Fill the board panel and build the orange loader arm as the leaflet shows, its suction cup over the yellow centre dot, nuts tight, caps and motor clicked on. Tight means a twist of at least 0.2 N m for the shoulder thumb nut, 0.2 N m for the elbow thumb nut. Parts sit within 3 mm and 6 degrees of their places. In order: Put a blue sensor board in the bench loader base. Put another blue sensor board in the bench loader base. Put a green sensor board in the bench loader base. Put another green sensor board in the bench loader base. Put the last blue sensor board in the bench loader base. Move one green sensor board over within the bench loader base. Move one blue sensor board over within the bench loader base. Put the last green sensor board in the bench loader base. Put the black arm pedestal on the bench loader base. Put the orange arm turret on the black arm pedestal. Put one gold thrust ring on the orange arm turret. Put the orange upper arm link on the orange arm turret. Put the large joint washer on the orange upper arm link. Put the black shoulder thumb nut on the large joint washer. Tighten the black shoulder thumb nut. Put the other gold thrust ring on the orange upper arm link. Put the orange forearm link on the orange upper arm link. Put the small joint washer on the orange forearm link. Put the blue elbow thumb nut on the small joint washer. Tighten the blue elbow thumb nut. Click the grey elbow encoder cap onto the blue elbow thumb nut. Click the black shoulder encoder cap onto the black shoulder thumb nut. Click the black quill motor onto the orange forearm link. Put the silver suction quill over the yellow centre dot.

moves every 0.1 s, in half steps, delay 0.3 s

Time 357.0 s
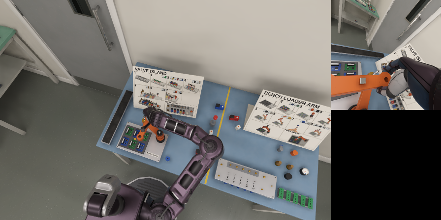C566 R471757354496600497459501591031t512516604i520560605m505561605r492536547l482535543e539699300

R480520517502518499500
R488522508500510500500
R494514502
hold
R499500498
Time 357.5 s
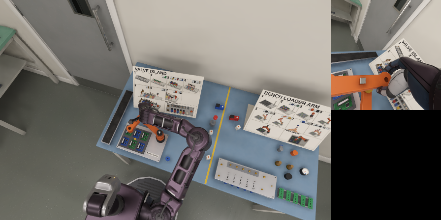C566 R465760361495600498478501598031t512516604i520560605m505561605r492536547l482535543e530700307

hold
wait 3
R496498499499500496500
R494498500496502493500
R494498500495502491500
R494500500496502493500
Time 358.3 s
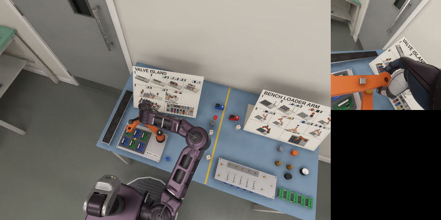C566 R465761361495600497478502598031t512516604i520560605m505561605r492536547l482535543e529700307

hold
hold
hold
hold
hold
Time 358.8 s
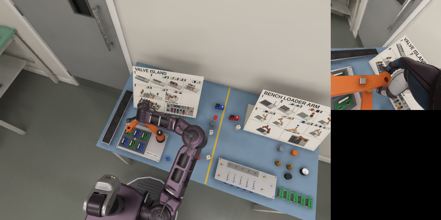C566 R464761361500600494480505598031t512516604i520560605m505561605r492536547l482535543e526699308

R498498499
hold
R498502499
R498508499
R498512499499500498500
R498512499t505536486i497481494
R495512497
R497510497
R498510499
